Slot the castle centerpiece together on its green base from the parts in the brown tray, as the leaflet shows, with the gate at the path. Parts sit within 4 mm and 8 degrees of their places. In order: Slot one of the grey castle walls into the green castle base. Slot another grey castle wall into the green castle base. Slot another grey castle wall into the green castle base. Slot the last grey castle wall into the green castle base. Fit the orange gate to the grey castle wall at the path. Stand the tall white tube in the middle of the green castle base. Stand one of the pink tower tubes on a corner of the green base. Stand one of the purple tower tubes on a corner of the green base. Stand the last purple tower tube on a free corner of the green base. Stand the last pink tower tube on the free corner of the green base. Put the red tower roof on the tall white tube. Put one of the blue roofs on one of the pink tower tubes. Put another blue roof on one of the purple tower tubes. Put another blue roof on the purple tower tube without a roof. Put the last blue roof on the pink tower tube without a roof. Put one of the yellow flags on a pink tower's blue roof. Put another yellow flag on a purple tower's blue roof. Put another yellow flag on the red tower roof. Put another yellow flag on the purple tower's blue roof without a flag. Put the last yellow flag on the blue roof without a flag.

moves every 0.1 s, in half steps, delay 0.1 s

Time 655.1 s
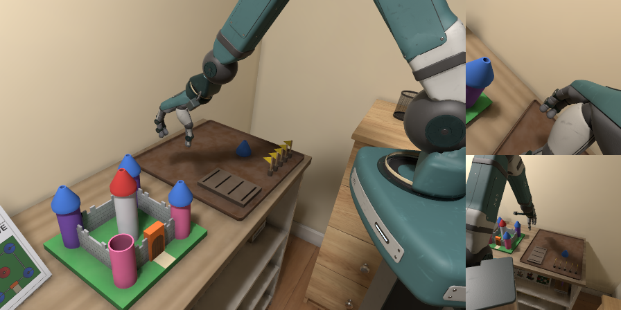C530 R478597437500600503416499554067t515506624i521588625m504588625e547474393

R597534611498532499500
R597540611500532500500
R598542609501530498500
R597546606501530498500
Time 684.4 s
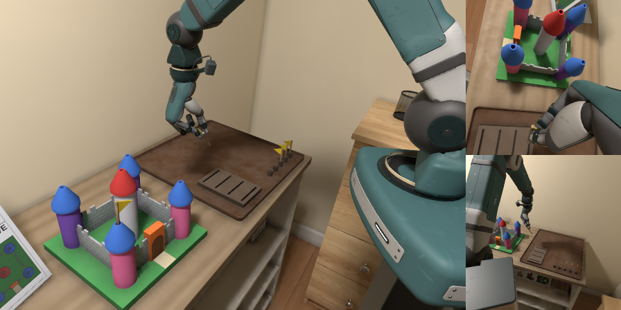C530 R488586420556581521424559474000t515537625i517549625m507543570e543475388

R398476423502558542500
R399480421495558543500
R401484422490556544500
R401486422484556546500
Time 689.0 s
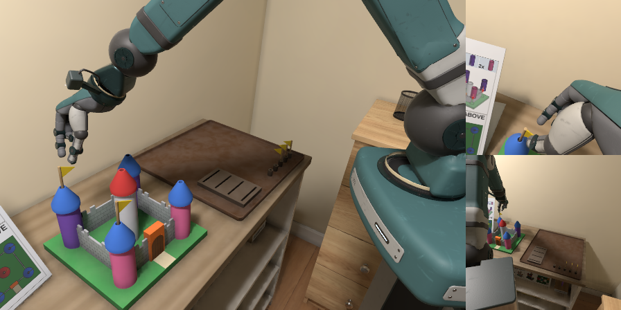C530 R433579379486593467420508559011t515528625i516565626m507543574e536476372

R597504581532450458500
R602510584526446455500
R603514587522442455500
R603518587515440456500
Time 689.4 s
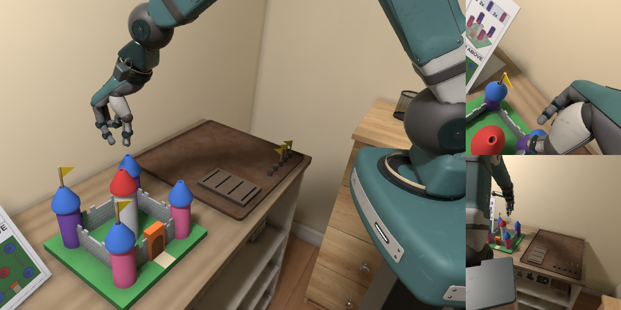C530 R457580397525597492408526528011t515528625i516565626m507543574e542472378

R605520588507442456500
R605524588501442460500
R605528588496442461500
R607532589488444464500
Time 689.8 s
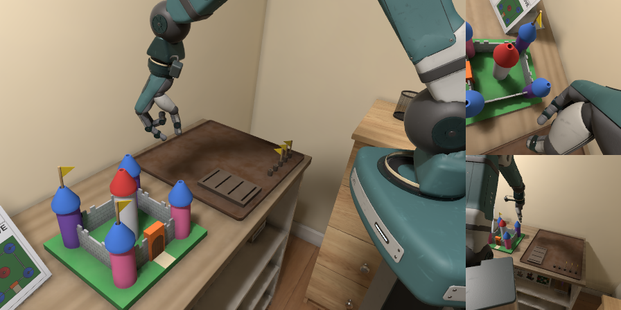C530 R476583413548587510413549496011t515528625i516565626m507543574e543473384

R607534589482446466500
R605538588477448472500
R604542585472450476500
R603544582467452480500
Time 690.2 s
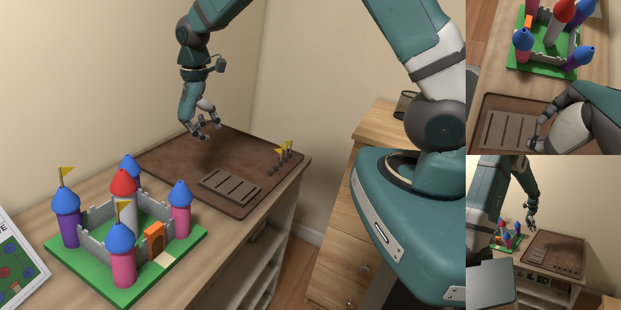C530 R502590434561576524438564455011t515528625i516565626m507543574e543480399

R602544581462454486500
R602548581459458492500
R602550581456462497500
R598550579453464502500
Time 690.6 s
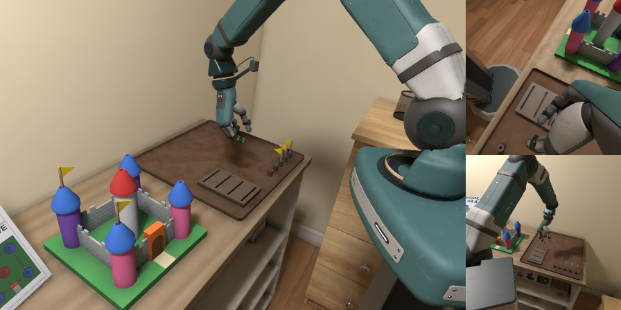C530 R524600452559577522463551423011t515528625i516565626m507543574e547490416

R593548577455468508500
R585546570458474511500
R574542562463478514500
R558536549467484514500
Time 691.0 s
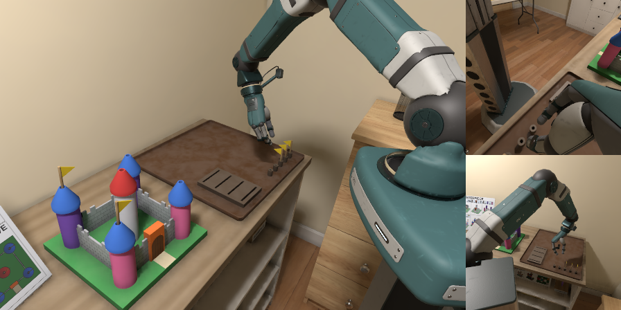C530 R542608466552585510478525406011t515528625i516565626m507543574e553502429

R532522529482490508500
hold
hold
hold
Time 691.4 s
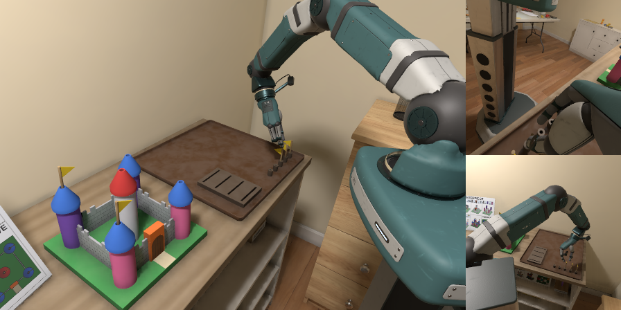C530 R551613473545589501484509402011t515528625i516565626m507543574e557512437

R498500499500500500500
hold
R500510500
R500526500
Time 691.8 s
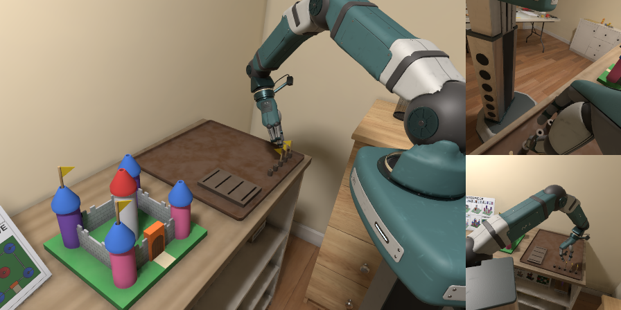C530 R550613472545589501484509402011t515528625i516565626m507543574e557511436

R500538500
R500540500
R500530500
R500518500
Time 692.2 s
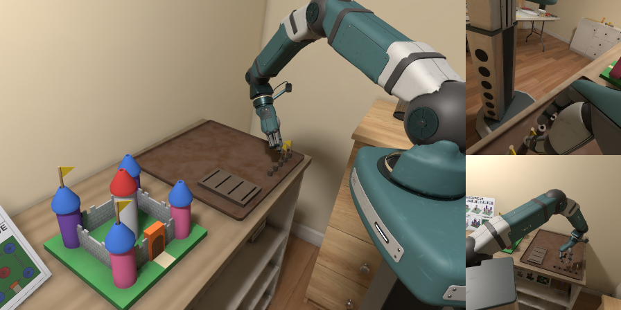C530 R550621472545589501484509402011t515528625i516565626m507543574e556517438

hold
hold
Rt500506500i500495500
hold
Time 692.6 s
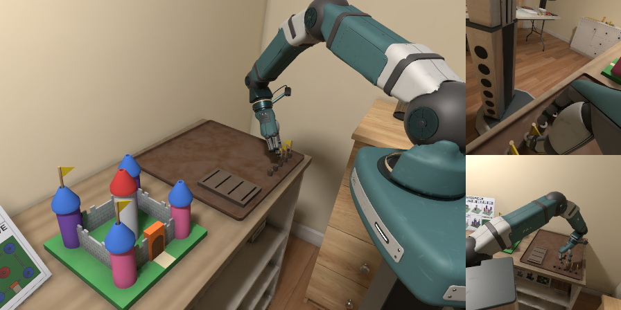C530 R550622473545589501484509402011t515528625i516565626m507543574e556518438

Rt500506500i500494500
Rt500505500i500494500
Rt500505500i501494500
Rt500505500i501494500
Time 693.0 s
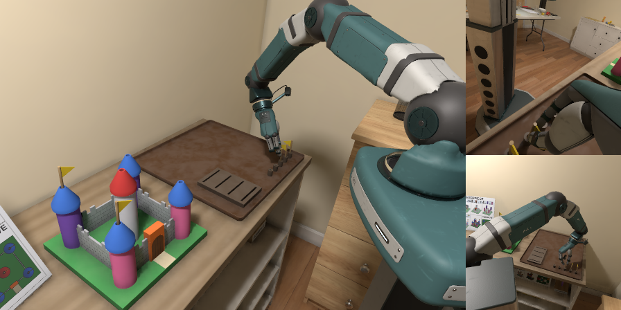C530 R550622473545589501484509402001t515535625i516559626m507543574e556518438

Rt500505500i501494500
Rt500505500
Rt500503498i500495498m500500499
Rt500504498i500497499m500500497
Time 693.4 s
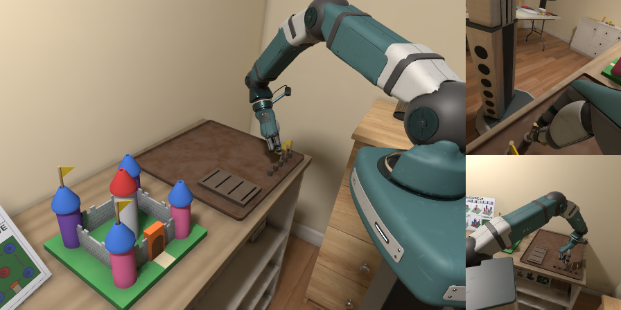C530 R550622473545589501484509402000t515539625i517553626m507543574e556518438

Rt500504498
R500492500m500500497
R500480500
R499470497
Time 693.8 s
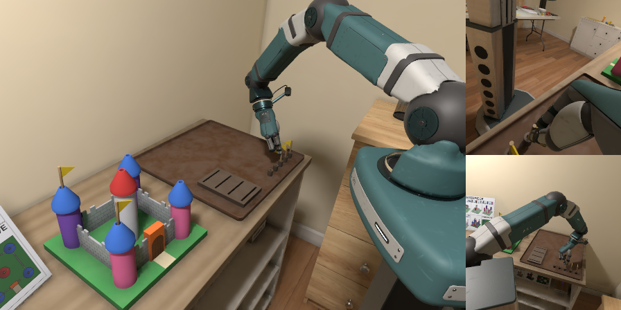C530 R550622473545589501484509402000t515538625i517551625m507544571e556517438

R499462497500498500500
R499454497
R499450497
R501466498
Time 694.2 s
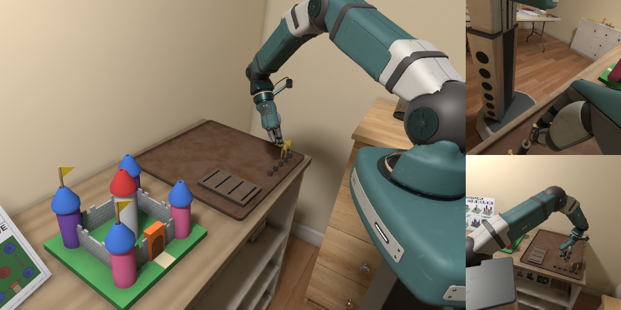C530 R550614472545589501485509402000t515538625i517551625m507544570e557512436

hold
hold
hold
hold
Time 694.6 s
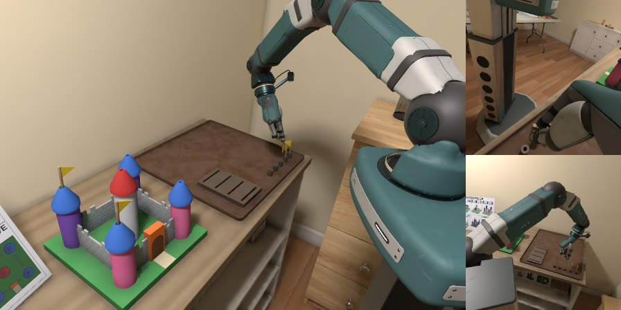C530 R550610472545589501485509402000t515538625i517551625m507544570e557509435

R476484476514508491500
R450468453530518486500
R432454432541524483500
R427450425544530485500
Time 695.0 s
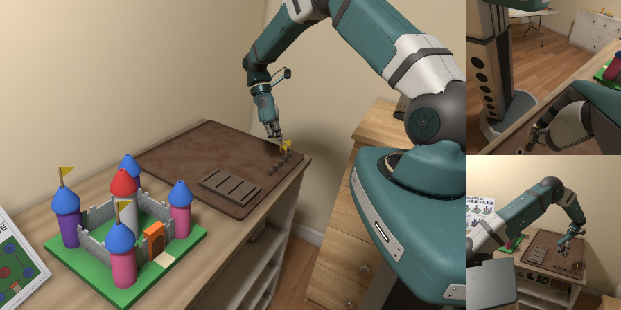C530 R543605466551585509478523405000t515538625i517551625m507544570e553498427

R423448423546536490500
R422448422548540496500
R422446420546544502500
R423448423543546509500
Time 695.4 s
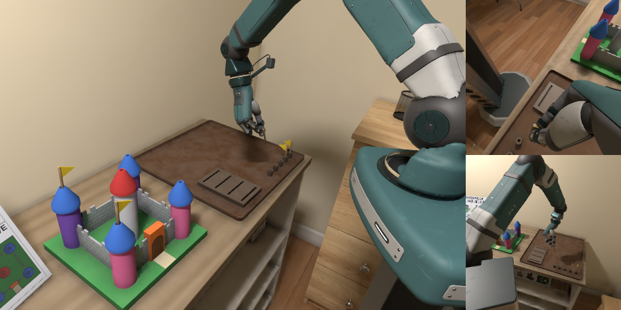C530 R526594449561576522458554427000t515538625i517551625m507544570e549481408

R422450425538548514500
R422452425534550518500
R422456425529552522500
R422458425523554528500
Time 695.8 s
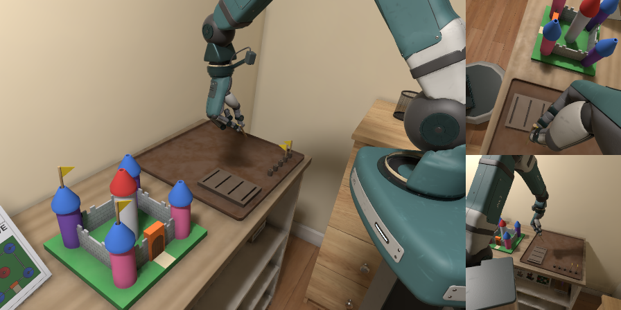C530 R511585434561576522435564458000t515538625i517551625m507544570e551473395

R421460424519554533500
R419464423513554534500
R420466421507556538500
R418470420501556541500
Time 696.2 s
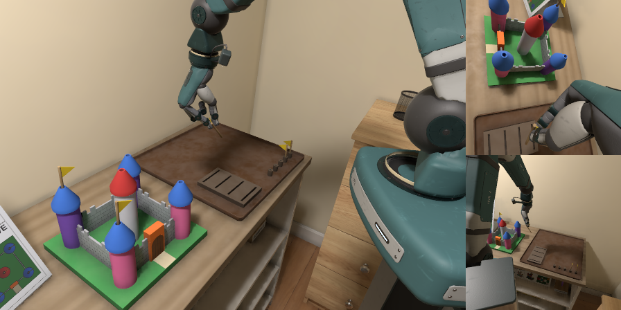C530 R494577418550586511414551496000t515538625i517551625m507544570e556466382

R419472418494556542500
R420476416488554544500
R422478417483552545500
R424480421476550546500
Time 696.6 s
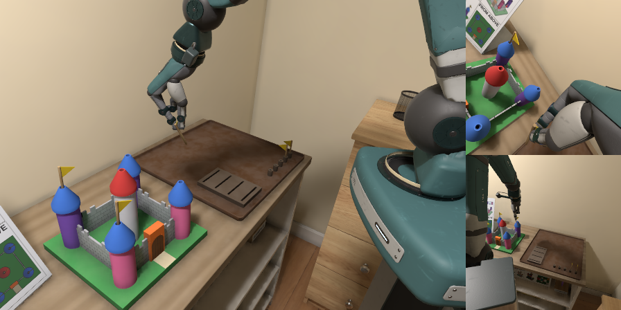C530 R475572399520598491409522535000t515538625i517551625m507544570e560462373

R430486427473546542500t502505499m500500499
R437492435473538538500
R454506450478526529500
R470516468485516519500
